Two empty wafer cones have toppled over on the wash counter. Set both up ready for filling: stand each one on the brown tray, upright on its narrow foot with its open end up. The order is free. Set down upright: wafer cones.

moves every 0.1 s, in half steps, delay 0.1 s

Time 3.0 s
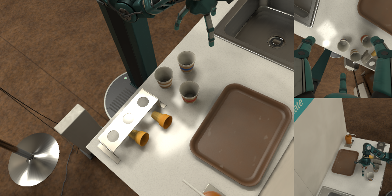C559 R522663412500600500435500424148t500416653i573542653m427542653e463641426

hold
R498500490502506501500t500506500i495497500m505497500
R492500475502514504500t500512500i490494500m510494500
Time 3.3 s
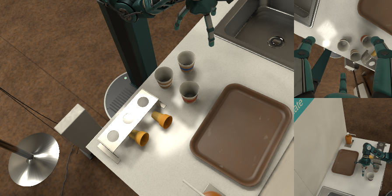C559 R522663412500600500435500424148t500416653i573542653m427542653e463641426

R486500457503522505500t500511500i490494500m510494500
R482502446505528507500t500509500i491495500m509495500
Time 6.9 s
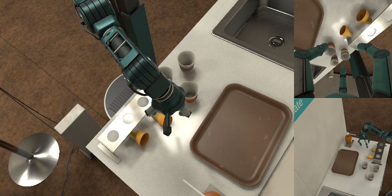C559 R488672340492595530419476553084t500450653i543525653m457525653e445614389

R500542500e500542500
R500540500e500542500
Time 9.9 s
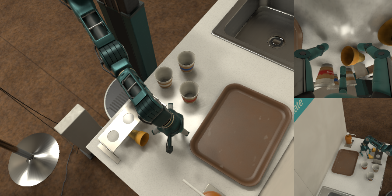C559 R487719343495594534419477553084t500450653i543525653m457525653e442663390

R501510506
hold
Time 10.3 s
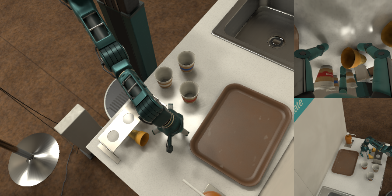C559 R487721344495594534419477553084t500450653i543525653m457525653e442666391

Rt500506500i495497500m505497500
R499502502t500512500i490494500m510494500
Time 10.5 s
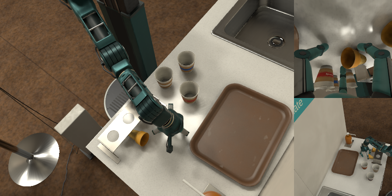C559 R487721344495594534419477553083t500450653i543525653m457525653e442666391

Rt500512500i490494500m510494500
Rt500511500i490494500m510494500
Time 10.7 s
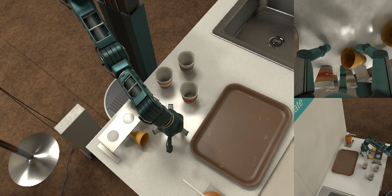C559 R487721344495594534419477553069t500458653i537522653m463522653e442666391

Rt500504499i495497499m505497499
Rt500504499i493496498m507496498
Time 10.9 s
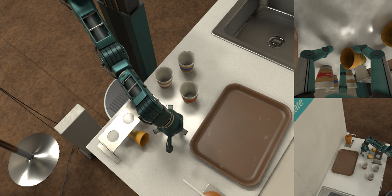C559 R486721344495594534419477553059t500464653i533519653m467519653e442666391

Rt500502499
R501498498
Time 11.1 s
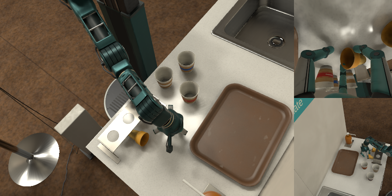C559 R486721344495594534419477553057t500466652i533519653m467519653e442666391

R504486495
R509470492
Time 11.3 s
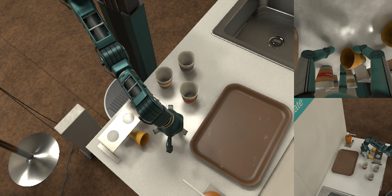C559 R487721344495594535419476553056t500466652i533519653m467519653e442666391

R515460489
R515460489
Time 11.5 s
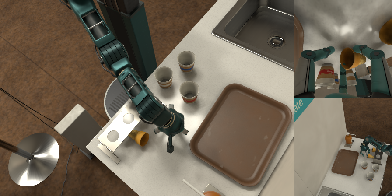C559 R488717343495594535419476553056t500467652i533519653m467519653e443663390

R511466491
R508474494
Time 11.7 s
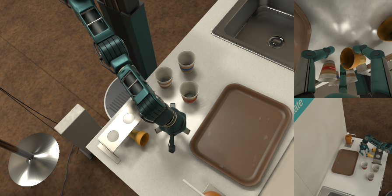C559 R489713342495594535419476553056t500467652i533519653m467519653e444656389

R504486495
hold
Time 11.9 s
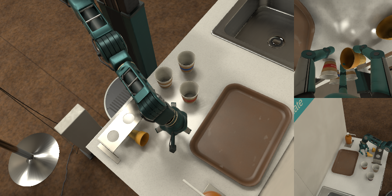C559 R490711342495594534419476553056t500467652i533519653m467519653e445649388

hold
R500500500
